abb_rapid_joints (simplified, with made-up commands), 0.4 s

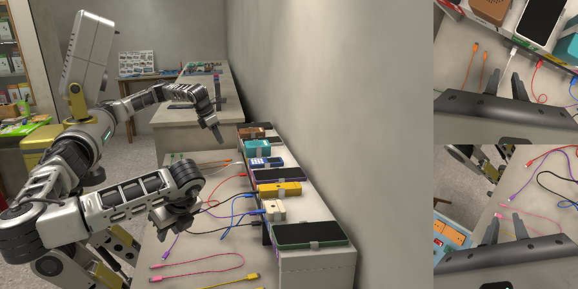R joints 114 85 -108 106 122 -102 -101, 310 -349 140, -29 39 -88, 80 60 0, 30. L joints 101 47 -89 108 79 -89 71, 492 194 162, 36 6 -93, 17 -99 0, 26. Torso joints 330. Base. Camera 393 -988 610, 7 93 -37, 99 -10 -6
T_ROB_R: MoveAbsJ [113.6,84.6,-107.6,106.4,122.1,-101.7,-101.0], v10, fine, tool0;
T_ROB_R: g_MoveTo 29.9;
T_ROB_L: MoveAbsJ [100.5,46.6,-89.1,108.2,79.0,-88.9,70.9], v10, fine, tool0;
T_ROB_L: g_MoveTo 25.8;
Set_torso [329.5];
Set_base [0.0,0.0,0.0];

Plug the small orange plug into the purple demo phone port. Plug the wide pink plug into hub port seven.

T_ROB_R: MoveAbsJ [109.9,82.0,-109.0,107.6,118.9,-103.4,-115.3], v80, fine, tool0;
T_ROB_L: MoveAbsJ [96.9,51.7,-90.8,109.0,75.4,-84.9,68.1], v150, fine, tool0;
Set_torso [334.1];
